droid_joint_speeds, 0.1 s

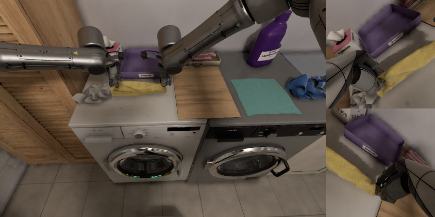R joints 112 30 -123 98 81 -42 96, 683 -2 88, -22 0 -98, 98 1 -22, 0, tips 18 48 132, 25 63 135, 6 59 134, -11 57 131. L joints 81 60 -89 108 65 -62 73, 682 210 86, -22 -1 -98, -98 0 22, 0, tips 18 -47 133, 25 -62 136, 6 -59 135, -11 -54 132. Torso joints 705. Base. Head 0 49. Camera 135 2 551, 66 0 -76, 0 -100 0

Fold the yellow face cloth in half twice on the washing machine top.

[-0.01, -0.01, 0.11, -0.21, 0.36, -0.08, -0.40, 1.00, 0.000, 0.000, 0.000, 0.000, 0.000, 0.000, 0.000, 0.000, 0.000, 0.000, 0.000, 0.000, 0.09, -0.06, 0.05, -0.19, 0.29, -0.07, -0.22, 1.00, 0.000, 0.000, 0.000, 0.000, 0.000, 0.000, 0.000, 0.000, 0.000, 0.000, 0.000, 0.000, 0.000, 0.000, 0.000, 0.00, 0.00, 0.00]
